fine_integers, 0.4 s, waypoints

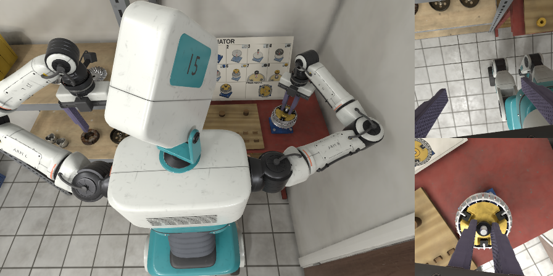R 438 -425 122, 1 0 -100, -65 -76 0, 25. L 231 240 331, 0 0 -100, 0 -100 0, 128. Base. Camera -215 -67 912, 55 0 -83, -4 -100 -2
43841,-42539,12209,-29439,10962,-97,2450,23125,24030,33132,31413,6,-2,12800,0,0,0

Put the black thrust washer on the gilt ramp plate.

43727,-42430,11720,-29430,10907,-8,5050,23114,24038,33133,31413,7,0,12800,-3,6,4
